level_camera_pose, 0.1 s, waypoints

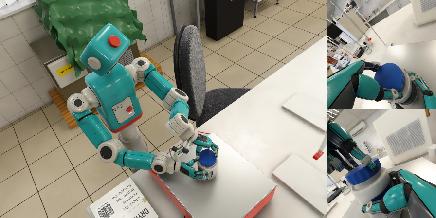R 20 819 483, 91 14 39, 40 -1 -92, 62, tips 11 -2 82, 13 70 81, 3 69 82, -8 69 80, -19 69 67. L 27 769 486, 2 97 -24, -100 1 -4, 53, tips 17 -1 83, 13 -65 83, 1 -62 82, -7 -29 37, -15 -28 34. Camera 1001, -12 72 69, 99 16 0
R505705371591514539540499408062t500500500i500500500m500500500r500500500l500500500 L507692372502597476400501496053t500500500i500500500m500500500r500500500l500500500

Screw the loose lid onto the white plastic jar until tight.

R505705370591514539540499408048t499537494i501480504m500489501r500492501l500501500 L507693371502597476400501494038t486467495i501521500m504520497l500501500
